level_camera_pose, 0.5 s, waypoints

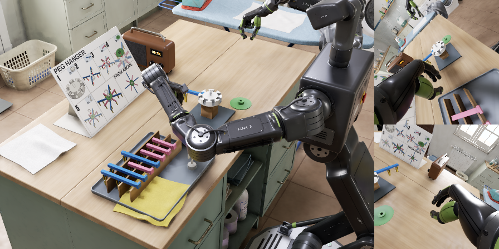R 265 941 1892, -13 97 -22, -92 -3 39, 15, tips 15 31 125, 24 62 125, 6 62 125, -10 41 66, -21 39 59. L -46 996 1425, -2 100 4, -48 2 -88, 19, tips 15 -30 125, 24 -64 125, 6 -64 125, -10 -40 66, -21 -39 59. Base. Camera 1162, 0 60 80, 100 0 0
R566735723487597478408497539015t500500500i500500500m500500500r500500500l500500500 L488749606498600504452502412019t500500500i500500500m500500500r500500500l500500500 B500500500

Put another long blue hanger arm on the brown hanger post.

R566735723487597478408497539016 L471750567500600501451500413019
